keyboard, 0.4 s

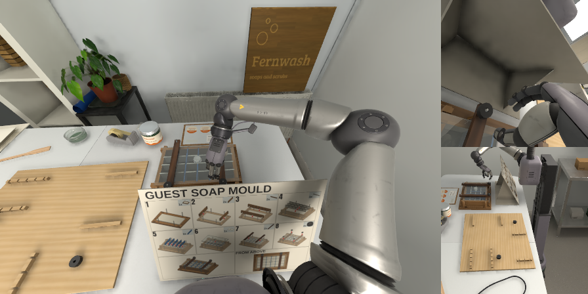R -6 411 262, -1 100 -1, -36 -1 -93, 38, tips 13 14 104, 20 64 105, 5 65 105, -8 34 55. Base. Head -6 49. Camera 563, 0 75 66, 100 0 0

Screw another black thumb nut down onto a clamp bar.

> a9 f1 w11 q27
